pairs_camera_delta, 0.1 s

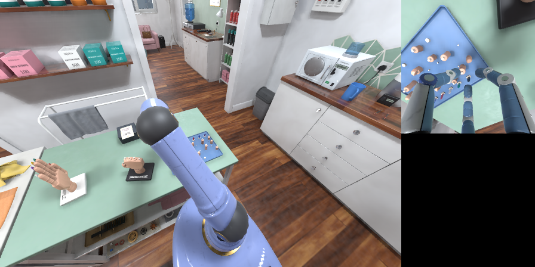R -183 62 802, 0 69 72, -74 -49 46, 33, tips 0 -25 147, 21 12 147, -21 12 146. Base. Camera 732, 0 -69 -72

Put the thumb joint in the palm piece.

position x=+17 y=+7 z=+29 rotation rx=+0.1 ry=+6.2 rz=+6.4 grip=+1 thumb thumb_x=+0 thumb_y=+0 thumb_z=+0 index index_x=+0 index_y=+0 index_z=+0 middle middle_x=+0 middle_y=+0 middle_z=+0 | base forward=+0 left=+0 turn_left=+0.0
